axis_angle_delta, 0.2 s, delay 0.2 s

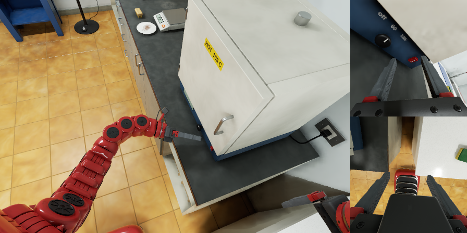R 647 26 323, 0 0 -100, 0 -100 0, 80. L 594 390 71, 89 -41 -22, -3 -52 85, 52. Camera 344 125 785, 24 46 -85, 94 -34 8

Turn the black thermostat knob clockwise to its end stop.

right position: 0.0 0.0 0.0; rotation: 0.15 0.94 0.30 0.1
left position: 0.4 5.4 -1.6; rotation: -0.64 -0.16 0.75 5.1
